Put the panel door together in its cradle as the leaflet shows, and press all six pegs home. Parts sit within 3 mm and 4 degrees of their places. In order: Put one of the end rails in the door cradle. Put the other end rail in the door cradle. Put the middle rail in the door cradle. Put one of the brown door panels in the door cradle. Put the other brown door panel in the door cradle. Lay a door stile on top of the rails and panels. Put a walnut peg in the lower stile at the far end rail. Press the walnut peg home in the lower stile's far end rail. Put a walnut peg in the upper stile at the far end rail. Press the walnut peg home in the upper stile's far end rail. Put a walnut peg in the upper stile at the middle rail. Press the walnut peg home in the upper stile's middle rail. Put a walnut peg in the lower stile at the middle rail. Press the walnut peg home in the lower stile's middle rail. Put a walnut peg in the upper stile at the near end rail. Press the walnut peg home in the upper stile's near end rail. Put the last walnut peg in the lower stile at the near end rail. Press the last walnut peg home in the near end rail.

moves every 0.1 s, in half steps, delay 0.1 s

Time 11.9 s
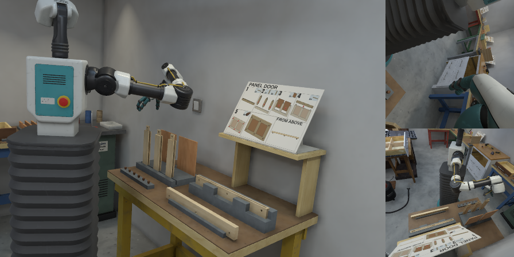C511 R440560691467587538424499435096t515488623i524605624m506606625r490540566l479539560e487533616

hold
hold
hold
hold
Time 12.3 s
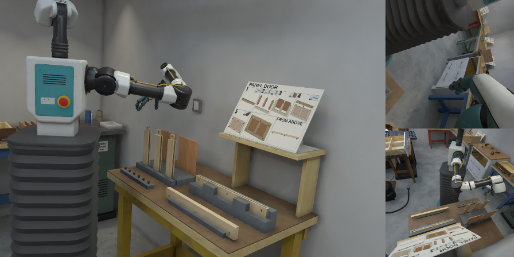C511 R440560692467586538424499435096t515488623i524605624m506606625r490540566l479539560e486533617

hold
hold
hold
hold
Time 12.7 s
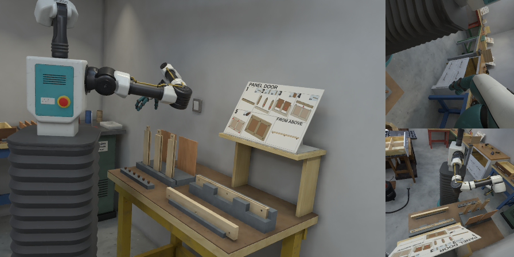C511 R439560692467586538424499435096t515488623i524605624m506606625r490540566l479539560e486533617

R497518509t500511501i500485501m500488500
R497540521
R497562533500502500500t500513501i500487500m500488500
R498576539t500512500i500490500m500488500
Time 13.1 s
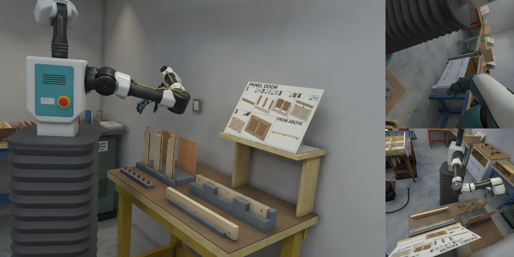C511 R439566694467586538424499435080t515498624i524591626m506595625r490540566l479539560e484538619

R498588539t500513500i500488500m500488500
R499592533502502498500t500512500i500488500m500488500
R499584518t500511500i500490500m500488500
R499572504t500509500i500495500m500495500
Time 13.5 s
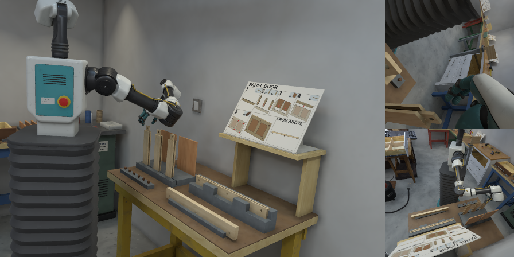C511 R439584702467586538423499436052t515512624i524578625m506581625r490540566l479539560e475555625

R498556498t500503500i500497500m500495500
R498540498t500503500
R498520498i500497499m500497499l500500499
Rt501511498i499494499m500494498r500500498l500500498
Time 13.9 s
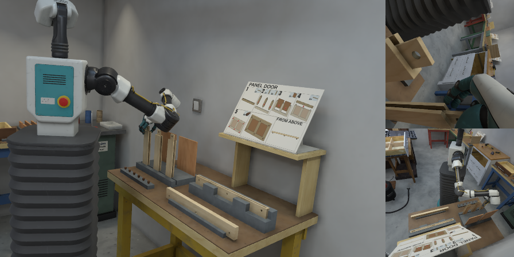C511 R439596702468586539423500436041t515518625i524574625m506575625r490540566l479539560e472562624

Rt500501500i500501500m501499500r500501500l501500500
R498496498l500500501
Rr500500501l500500501
Rt500504500i500496500m500496500
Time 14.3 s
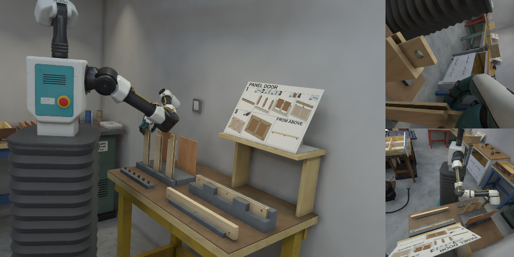C511 R439596702468586539423500436037t515521624i523573625m507573625r490541566l479539560e472562624

hold
Rt500505500m500495500
Rt500504500i500496500m500496500
Rt500504500i500496500m500496500
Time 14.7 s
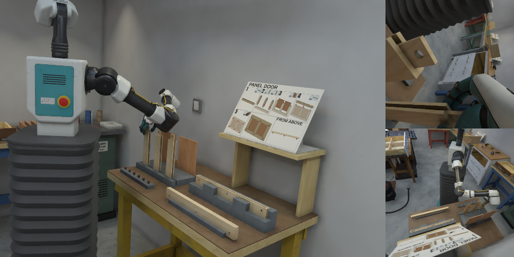C511 R439596702468586539423500436028t515526624i523569625m507568625r490540566l479539560e472562624

Rt500504500i500496500m500495500
Rt500504500i500496500m500495500
Rt500504500i500496500m500495500
Rt500504500i500496500m500495500
